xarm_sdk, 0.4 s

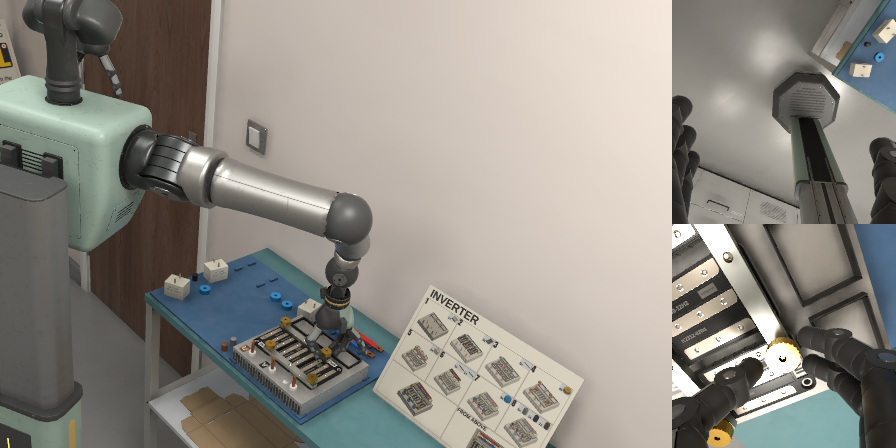R 298 -544 89, -1 0 -100, 66 -75 -1, 29, tips 0 -25 144, 23 19 146, 0 22 146, -23 88 140. L 438 209 547, 0 0 -100, 0 -100 0, 126, tips 0 76 145, 23 -74 147, 0 -74 147, -23 -74 147. Base. Camera -1084 -878 1239, 84 22 -49, 33 -93 14
right.set_servo_cartesian([298.5, -543.6, 89.1, -179.6, 0.7, 41.3])
right.set_gripper_position(194)
right.move_thumb(0.0, -24.9, 144.3)
right.move_index(23.0, 18.9, 146.2)
right.move_middle(0.0, 21.5, 146.3)
right.move_ring(-23.0, 88.2, 139.7)
left.set_servo_cartesian([437.6, 208.8, 547.0, -179.9, 0.1, 0.0])
left.set_gripper_position(850)
left.move_thumb(0.0, 75.7, 144.9)
left.move_index(23.0, -74.1, 146.5)
left.move_middle(0.0, -74.1, 146.5)
left.move_ring(-23.0, -74.1, 146.5)
base.move(0.0, 0.0, 0.0)

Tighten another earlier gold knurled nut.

right.set_servo_cartesian([303.0, -545.8, 88.9, -179.7, 0.7, 65.9])
right.set_gripper_position(187)
right.move_thumb(0.0, -24.0, 144.5)
right.move_index(23.0, 22.3, 146.1)
right.move_middle(0.0, 21.8, 146.2)
right.move_ring(-23.0, 101.6, 129.8)
left.set_servo_cartesian([437.8, 208.9, 546.9, -180.0, 0.1, 0.0])
base.move(0.0, -0.1, 0.0)
